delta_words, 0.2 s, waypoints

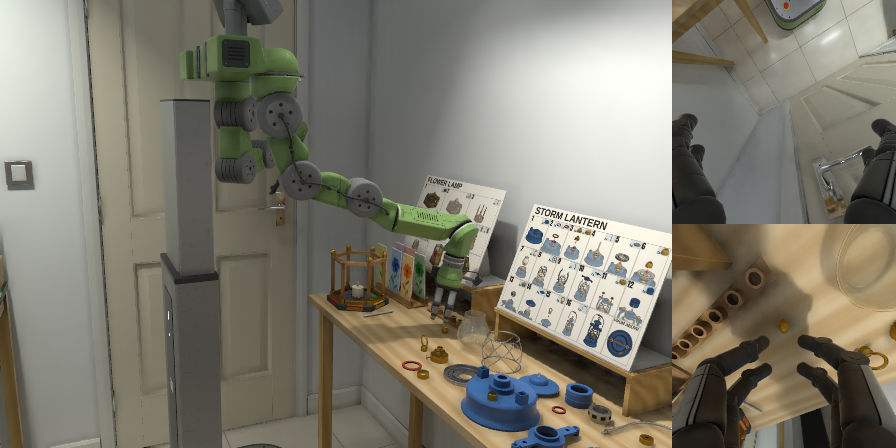R 310 572 1533, -17 98 4, -21 0 -98, 30, tips 18 -23 146, 18 23 146, -18 23 147, -18 -23 147. L -152 336 2198, 0 100 0, -99 0 14, 126, tips 18 96 131, 18 -96 133, -18 -97 133, -18 96 132. Base. Camera 1431, 0 20 98, 100 -2 0

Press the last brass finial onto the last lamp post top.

R left 2 down 26 away 1 tipaway 0 open 1t500500500i500500500m500500500r500500500 L right 0 tipaway 0 close 1i500499499m500500500r500500500 B500500500
